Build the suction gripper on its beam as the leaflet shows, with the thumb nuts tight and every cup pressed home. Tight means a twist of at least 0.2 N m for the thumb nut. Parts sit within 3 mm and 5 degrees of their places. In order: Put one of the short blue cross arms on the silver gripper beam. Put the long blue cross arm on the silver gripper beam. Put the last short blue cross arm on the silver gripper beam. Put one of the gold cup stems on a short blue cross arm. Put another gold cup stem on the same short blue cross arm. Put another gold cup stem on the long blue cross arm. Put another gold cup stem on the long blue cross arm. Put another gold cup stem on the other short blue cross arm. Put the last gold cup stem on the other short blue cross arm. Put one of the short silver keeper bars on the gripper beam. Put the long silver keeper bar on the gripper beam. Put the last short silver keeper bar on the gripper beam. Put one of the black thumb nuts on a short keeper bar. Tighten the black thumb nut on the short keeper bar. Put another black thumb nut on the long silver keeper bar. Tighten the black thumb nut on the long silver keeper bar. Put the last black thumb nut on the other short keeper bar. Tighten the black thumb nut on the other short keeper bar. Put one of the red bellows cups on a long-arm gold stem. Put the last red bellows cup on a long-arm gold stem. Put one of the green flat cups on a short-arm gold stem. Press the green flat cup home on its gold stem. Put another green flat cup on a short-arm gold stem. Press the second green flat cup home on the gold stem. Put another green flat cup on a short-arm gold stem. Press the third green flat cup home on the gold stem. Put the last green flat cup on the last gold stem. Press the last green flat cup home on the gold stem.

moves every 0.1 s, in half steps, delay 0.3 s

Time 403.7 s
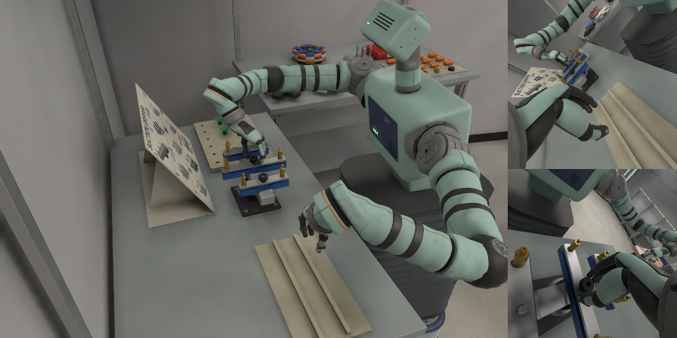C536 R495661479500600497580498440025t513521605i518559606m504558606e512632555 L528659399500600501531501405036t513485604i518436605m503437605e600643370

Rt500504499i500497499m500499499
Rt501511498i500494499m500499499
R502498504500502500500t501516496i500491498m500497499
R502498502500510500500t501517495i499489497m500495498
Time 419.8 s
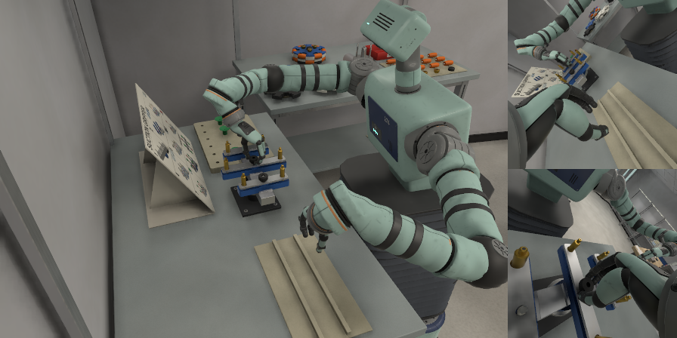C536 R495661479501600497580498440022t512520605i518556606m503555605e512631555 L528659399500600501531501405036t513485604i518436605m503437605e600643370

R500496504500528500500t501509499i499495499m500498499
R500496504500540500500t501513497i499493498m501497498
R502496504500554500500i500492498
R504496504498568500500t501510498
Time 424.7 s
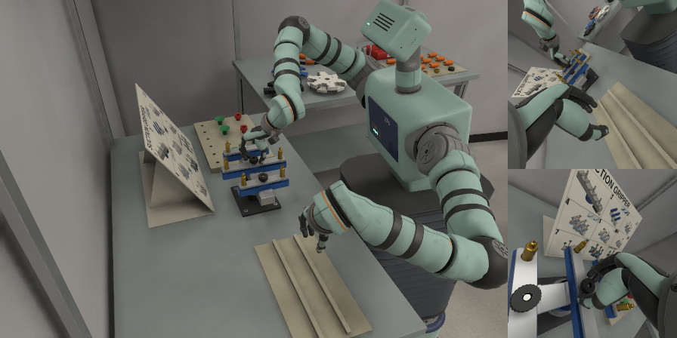C536 R497661484498600502410498543033t512516604i518562605m503562605e528590541 L528659399500600502531501405036t513485604i518436605m503437605e600643370

R504498504500408500500
R502498504500408500500
R500498502498406498500
R500498502498406498500
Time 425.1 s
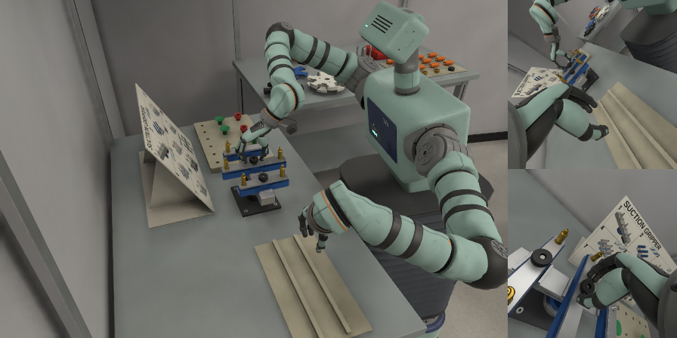C536 R495661484498600501405498470033t512516604i518562605m503562605e518604564 L528658399500600502531501405036t513485604i518436605m503437605e600643370

R500498504498408500500
R500498502500408500500
R500496502500406498500
R502498502498408496500
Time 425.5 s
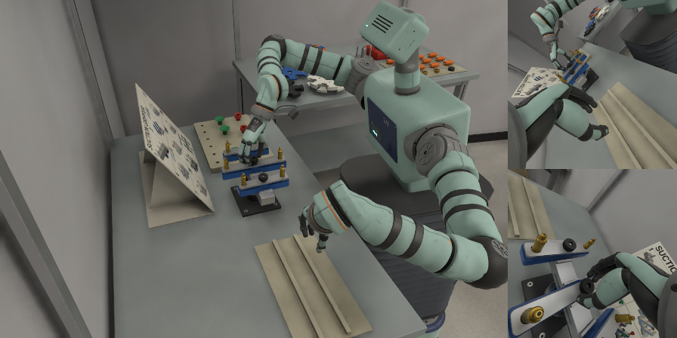C536 R494661482497600500440498420033t512516604i518562605m503562605e515615574 L528659399500600502532501405036t513485604i518436605m503437605e600643370

R502498500498408498500
R502498500500406500500
R504498502500412500500
R504498502500426498500
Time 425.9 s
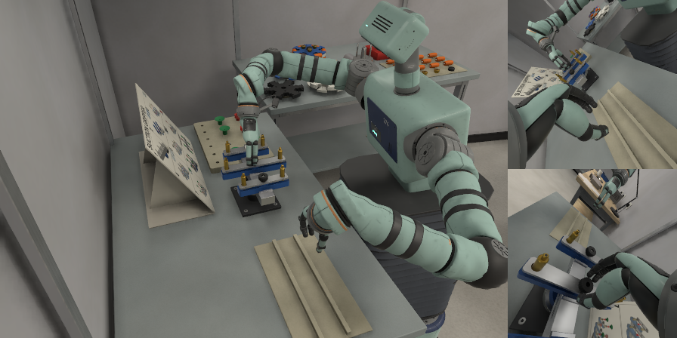C536 R494661481498600498515498401033t512516604i518562605m503562605e512629572 L528659399500600501532501405036t513485604i518436605m503437605e600643370

R504496500502442500500
R504496502502458500500
R502498502500474500500
R502498502
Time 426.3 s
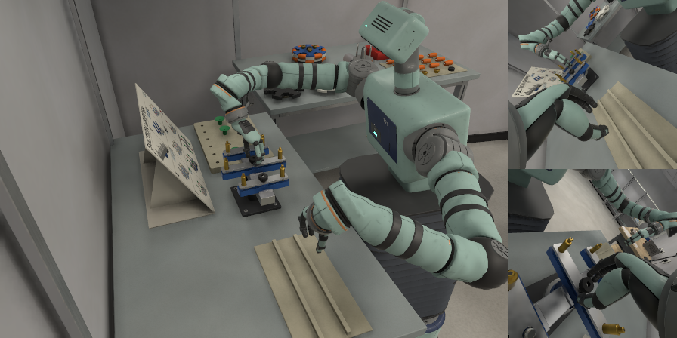C536 R495661479500600497565497424033t512516604i518562605m503562605e511632562 L528659399500600501531501405036t513485604i518436605m503437605e600643370

hold
hold
Rt500503500i500497500m500497500
Rt500505500i500495500m500495500
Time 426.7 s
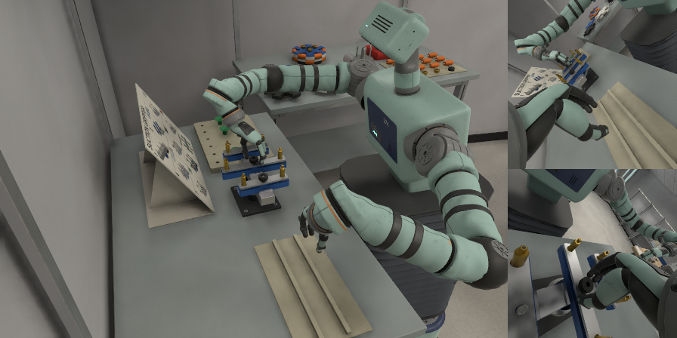C536 R495661479501600497580497440033t512516604i518562605m503562605e511631555 L528659399500600501531501405036t513485604i518436605m503437605e600643370

Ri500495500m500495500
Rt500504500i500495500m500495500
Rt500504500i500495500m500495500
Rt500499500m500495500
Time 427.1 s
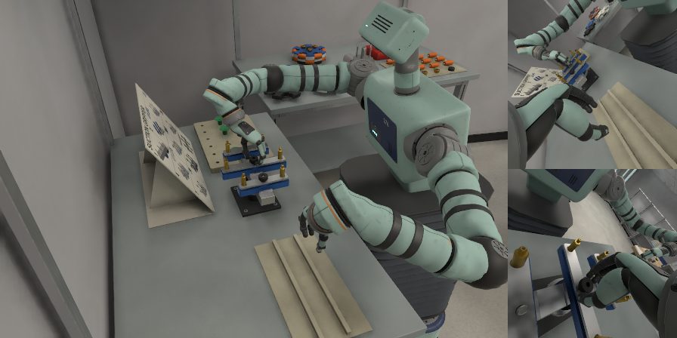C536 R495661479501600497580498440027t512519604i518559605m503559605e511631555 L528659399500600501531501405036t513485604i518436605m503437605e600643370

Ri499500500m500495500
Rm500495500
Rt500501500i500498500m500499500
R500498504500510500500t501507499i500494499m500499499
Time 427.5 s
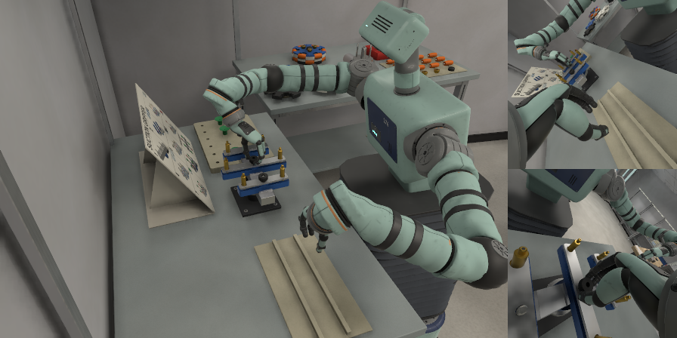C536 R495661479501600497580498440022t512520605i518556606m503553605e511631555 L528659399500600501531501405036t513485604i518436605m503437605e600643370

R500498504500522500500t501509498i500492498m500498498
R502498504500536500500
R502498504500548500500m501497499
R502498504500560500500t502509498i499492498m501497499e503492548
R502498502500570500500t502510498i499491498m501496499
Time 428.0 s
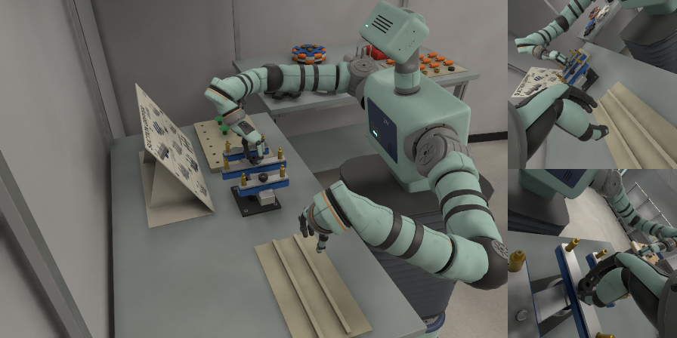C536 R495661479500600497572498431019t512522604i518555606m503552605e511632560 L528659399500600502531501405036t513485604i518436605m503437605e600643370

R504496504498576500500t502512497i499490497
R504498504498576500500t503513497m500496498
R502498502500576500500m500495498
R504496502500576500500
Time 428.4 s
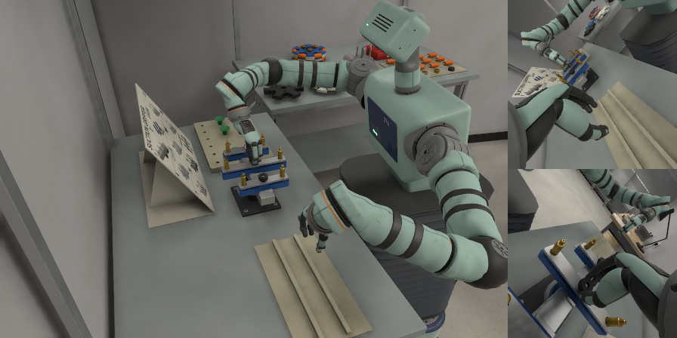C536 R494661480499600498539499408019t512521604i518554606m504552605e512630568 L528658399500600502531501405036t513485604i518436605m503437605e600643370

R504496502498576500500m500496499
R504498502498578500500
R504498502498578500500
R504496502500576502500
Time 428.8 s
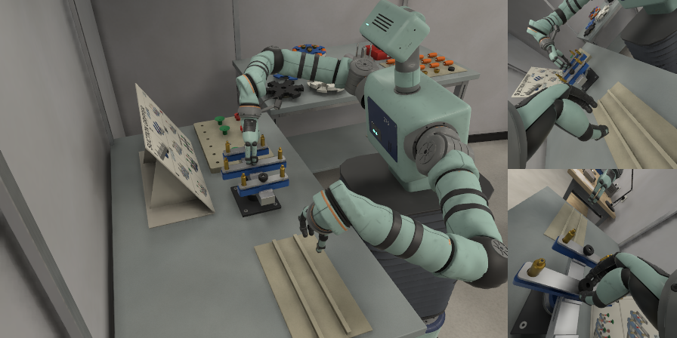C536 R493661481498600499475499403018t511521604i517554605m504551605e515619576 L528659399500600502531501405036t513485604i518436605m503437605e600643370

R504496502500576502500
R504498500500576500500
R504496500500576500500
R504496500500576500500t505514496m500496498
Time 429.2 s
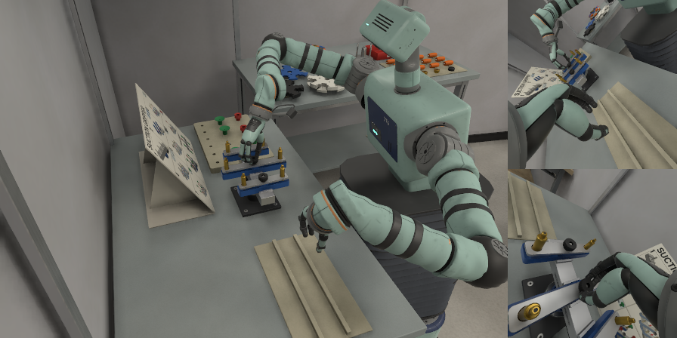C536 R494661483497600500426498433018t511521604i517554605m503551605e517608571 L528659399500600501531501405036t513485604i518436605m503437605e600643370

R504496500500578502500
R504496500502578502500
R504496498502576500500
R502496498500574500500
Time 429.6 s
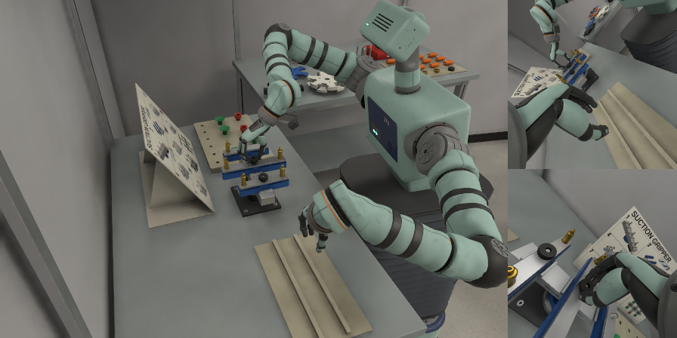C536 R495661484498600501401498485018t511522604i517554605m503552605e521597556 L528658400500600501531501405036t513485604i518436605m503437605e600643370

R502496498500566502500
R502494498500556502500
R502496500500542500500
R502496500500528500500
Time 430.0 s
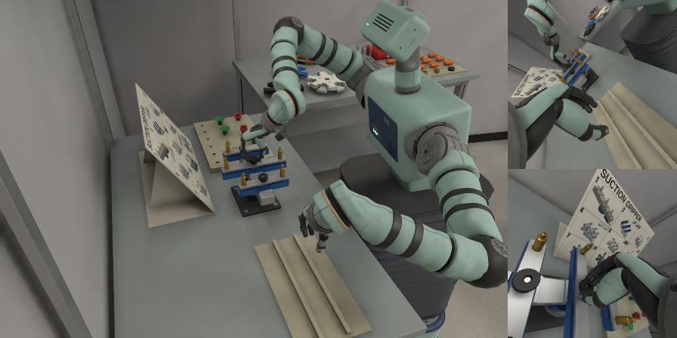C536 R496661485499600502406499534018t511522604i517554605m503552605e526591544 L528658399500600501531501405036t513485604i518436605m503437605e600643370

R502496498500516502500
hold
Rt506513497
R502496498500500500500
